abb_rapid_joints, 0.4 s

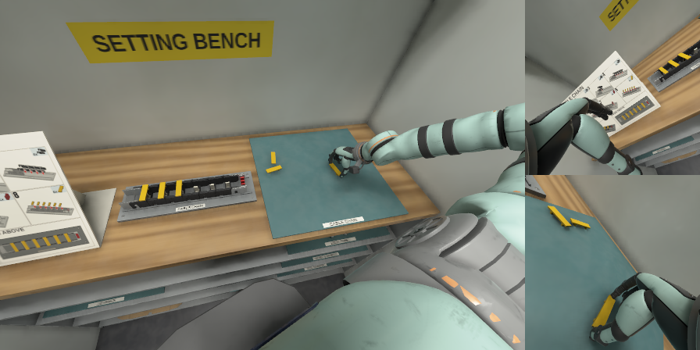R joints 14 108 -53 114 38 -18 80, 365 -501 28, 0 0 -100, 100 -9 0, 35, tips 13 5 105, 13 69 105, 6 37 59. L joints -19 90 49 142 114 -97 78, 323 339 265, -1 0 -100, -100 -1 1, 81, tips 13 10 103, 18 -89 104, 3 -90 105. Torso joints 280. Base. Head -29 47. Camera 105 -39 542, 53 -33 -78, -48 -87 4
T_ROB_R: MoveAbsJ [14.2,108.4,-52.8,113.5,38.0,-17.8,79.8], vmax, fine, tool0;
T_ROB_R: g_MoveTo 35.0;
T_ROB_R: Set_thumb [13.0,5.3,104.6];
T_ROB_R: Set_index [12.6,69.3,105.1];
T_ROB_R: Set_middle [5.6,36.5,59.0];
T_ROB_L: MoveAbsJ [-18.9,90.2,49.3,141.7,113.6,-96.6,78.1], vmax, fine, tool0;
T_ROB_L: g_MoveTo 80.6;
T_ROB_L: Set_thumb [12.7,10.3,103.3];
T_ROB_L: Set_index [17.8,-89.0,104.3];
T_ROB_L: Set_middle [3.5,-89.5,105.2];
Set_torso [279.8];
Set_base [0.0,0.0,0.0];
Set_head [-29.0,47.1];

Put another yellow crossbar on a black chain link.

T_ROB_R: MoveAbsJ [14.1,119.5,-45.7,119.3,61.6,-18.7,66.3], vmax, fine, tool0;
T_ROB_R: g_MoveTo 20.1;
T_ROB_R: Set_thumb [13.0,22.2,103.7];
T_ROB_R: Set_index [13.7,55.5,103.2];
T_ROB_R: Set_middle [5.6,36.5,56.4];
T_ROB_L: MoveAbsJ [-18.8,90.3,49.2,141.7,113.5,-96.5,78.1], vmax, fine, tool0;
